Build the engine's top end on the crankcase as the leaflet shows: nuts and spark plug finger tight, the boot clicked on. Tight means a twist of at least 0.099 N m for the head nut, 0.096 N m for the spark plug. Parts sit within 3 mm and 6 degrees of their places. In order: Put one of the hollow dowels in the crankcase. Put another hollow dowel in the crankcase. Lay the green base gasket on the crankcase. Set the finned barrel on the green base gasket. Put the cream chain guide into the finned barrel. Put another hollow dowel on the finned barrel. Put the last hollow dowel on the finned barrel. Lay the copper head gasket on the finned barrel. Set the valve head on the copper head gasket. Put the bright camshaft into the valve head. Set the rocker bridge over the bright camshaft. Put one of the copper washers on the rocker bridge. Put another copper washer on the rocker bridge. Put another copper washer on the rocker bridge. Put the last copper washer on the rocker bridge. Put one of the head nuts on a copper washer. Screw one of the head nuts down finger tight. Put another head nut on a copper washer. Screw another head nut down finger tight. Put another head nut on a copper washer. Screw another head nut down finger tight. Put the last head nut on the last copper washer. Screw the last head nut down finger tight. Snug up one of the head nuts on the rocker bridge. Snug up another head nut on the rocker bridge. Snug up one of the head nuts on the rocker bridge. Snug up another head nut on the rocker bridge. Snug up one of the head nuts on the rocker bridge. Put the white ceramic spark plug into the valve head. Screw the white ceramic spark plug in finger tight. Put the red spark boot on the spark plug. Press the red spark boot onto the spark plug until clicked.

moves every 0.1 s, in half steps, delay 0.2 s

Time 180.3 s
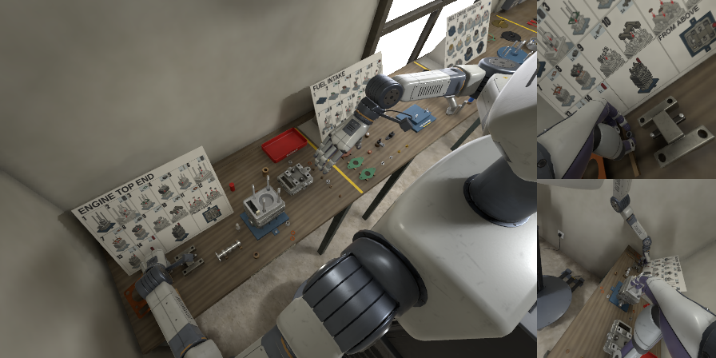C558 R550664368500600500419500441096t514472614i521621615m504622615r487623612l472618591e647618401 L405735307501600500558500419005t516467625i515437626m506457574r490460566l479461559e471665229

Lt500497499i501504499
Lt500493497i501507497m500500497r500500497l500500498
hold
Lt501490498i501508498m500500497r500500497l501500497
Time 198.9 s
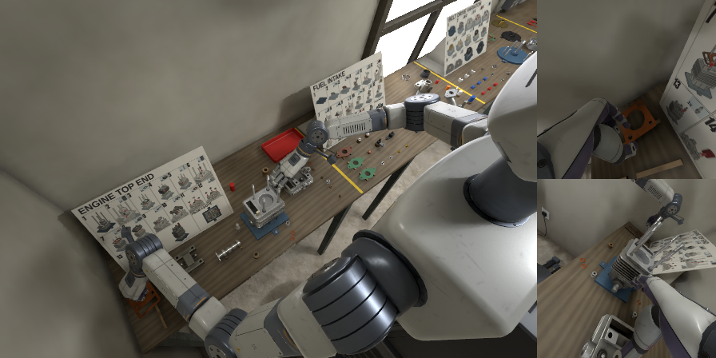C558 R516717380500600500419500441096t514472614i521621615m504622615r487623612l472618591e611645398 L394725291509599508573488567014t515474624i515433625m507456574r491459566l478461560e474673251

Lt500529501i500472501
Lt500532498i500471498
Lt501523496i501480496
hold
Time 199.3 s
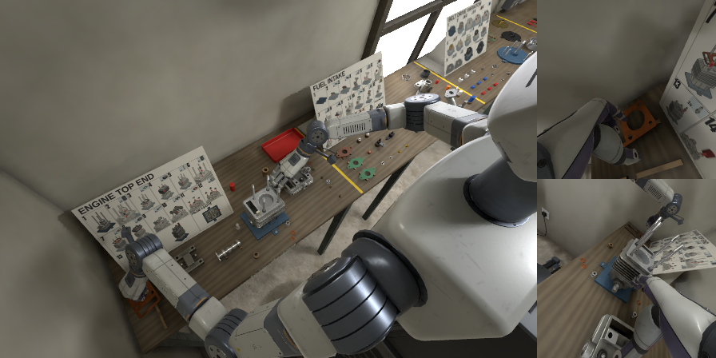C558 R516717380500600500419500441096t514472614i521621615m504622615r487623612l472618591e611645398 L394725291509599508573488567048t515495627i515409627m507456574r491459566l478461560e474673251

hold
hold
hold
hold
hold
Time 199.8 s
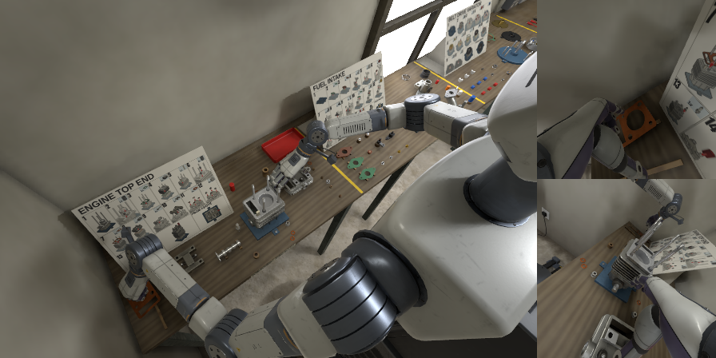C558 R516717380500600500419500441096t514472614i521621615m504622615r487623612l472618591e611645398 L394725291509599508573488567071t515512623i515395624m507456574r491459566l478461560e474673251

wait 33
R504498504 L499504501t500485501i500511501
R511498509 L497510500t500482498
R519498517 L494518500497498500500t499484495i499513500
R525500526 L493522498t500488488i500513489
R526500539 L494528500497498500500t500489486i500514484
R523500547 L494532500497498500500t501488489i501511485
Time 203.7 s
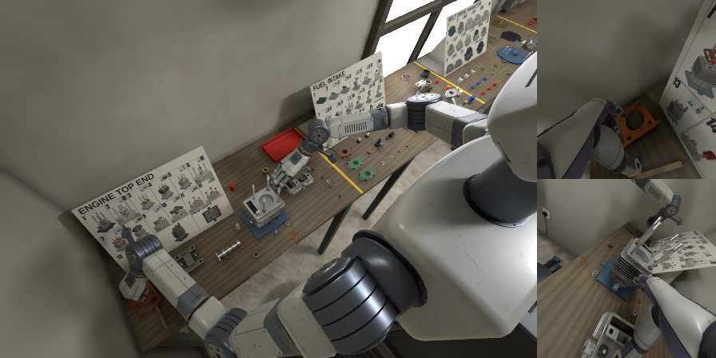C558 R517716382500600500419500441096t514472614i521621615m504622615r487623612l472618591e613645398 L394727290509599508572488568048t515495621i515407625m507456574r491459566l478461560e473673251

R520500550500502500500 L496538501t501487494i501510492e494498511
R516500546 L497538503500498500500t501492498i501510498
R509500536 L499532501500498500500t501495499i501506499
R505500526 L501524501t500500499i500505500
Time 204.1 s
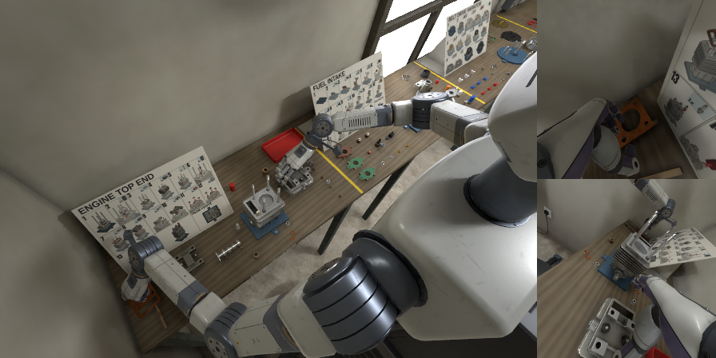C558 R522716390500600500419500442096t514472614i521621615m504622615r487623612l472618591e617644399 L393733291510599506572489569025t516480607i516424608m507456574r491459566l478461560e473673254

R502500517 L501516501i500502500
R501500510 L501510501t500499500
L501506501t500500499i500502499
R501500501 Lt501496499i501505498m500500498r499500498l500499498
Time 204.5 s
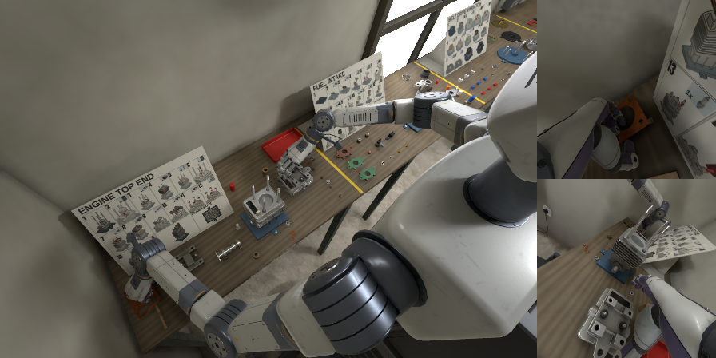C558 R523716396500600500419500442096t514472614i521621615m504622615r487623612l472618591e618644399 L393738291510599506571489570017t517476606i517432608m507456574r491459566l478461560e472673256

Lt500499500i500502500m499500500r499500500l501500500
L500502500t500496500i500503499m500500499r500500499l501500499
Lt500500501i499497501m500500502r500500502l500500501
Lm500500501
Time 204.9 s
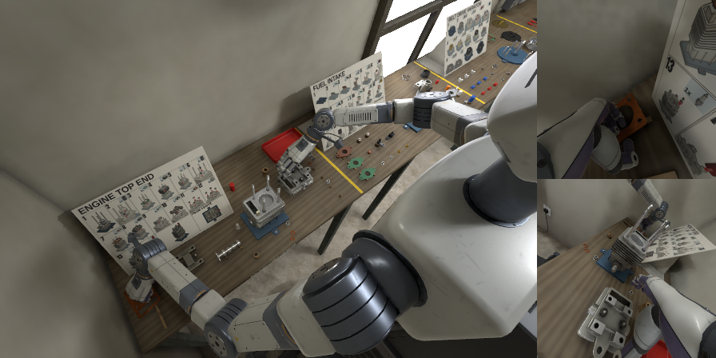C558 R524716396500600500419500442096t514472614i521621615m504622615r487623612l472618591e618644399 L393739291509599506571489570013t517473606i518435607m506456573r490459565l479461559e473673256

hold
Lt500501500i500499500
hold
L500498500t501495500i501505500
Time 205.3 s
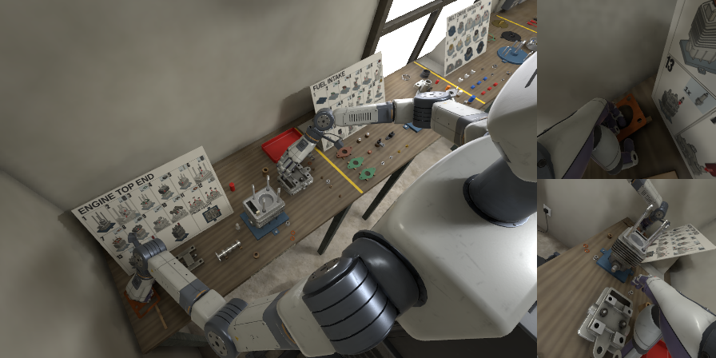C558 R524716396500600500419500442096t514472614i521621615m504622615r487623612l472618591e618644399 L393739291509599506571489570014t517473606i517432608m506456574r490459566l478461560e473673256

hold
L501498499t500496500i500505500
L501498499t500498500i500505500
Li500501500
Lt500498500
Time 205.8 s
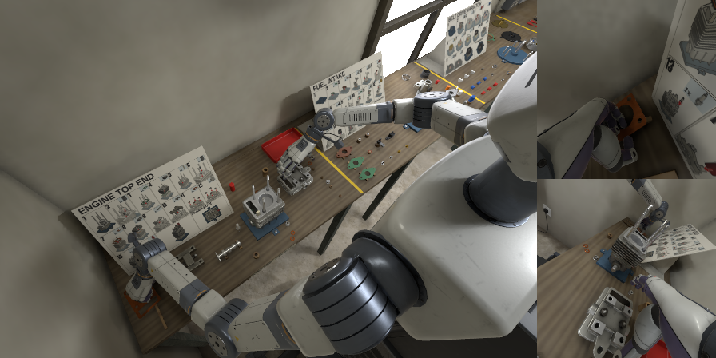C558 R524716396500600500419500442096t514472614i521621615m504622615r487623612l472618591e618644399 L393739291509599506571489570007t518469606i518437608m506456574r490459566l478461560e473673256

Lt500497500i500500499
Lt500497500
Lt500497500
hold
Lt500498500
Lt500501499i500502499r500500499l501500499
